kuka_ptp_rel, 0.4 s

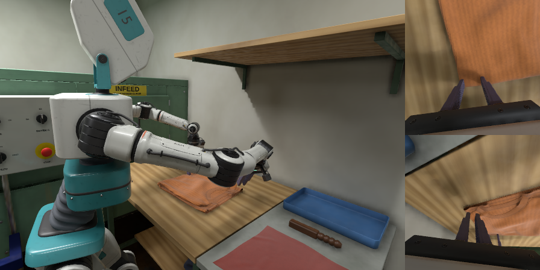R joints 72 24 -75 57 -78 62 -53, 633 -59 835, 15 60 -79, -97 24 0, 15. L joints 88 40 -105 78 -88 74 -36, 539 271 782, 0 0 -100, -96 -28 0, 49. Torso joints 317. Base. Camera 21 -790 1257, 47 86 -21, 88 -47 3

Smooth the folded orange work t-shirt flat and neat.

R: PTP_REL {A1 -0.57, A2 -9.94, A3 -0.74, A4 -10.13, A5 -0.98, A6 -2.32, A7 -1.38}
R: GRIP(6.8)
